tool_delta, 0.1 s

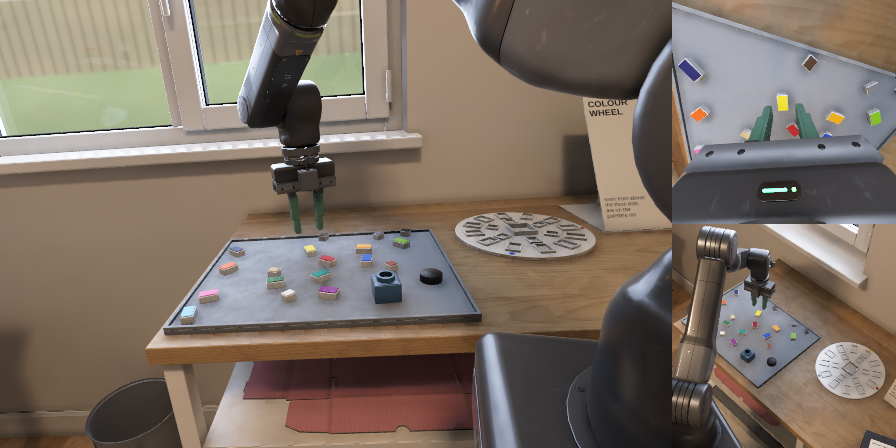R -70 245 719, 1 100 0, 95 -1 32, 33. Base. Camera 312, -2 32 95, 100 7 0

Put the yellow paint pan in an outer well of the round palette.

R498499510 B500500500
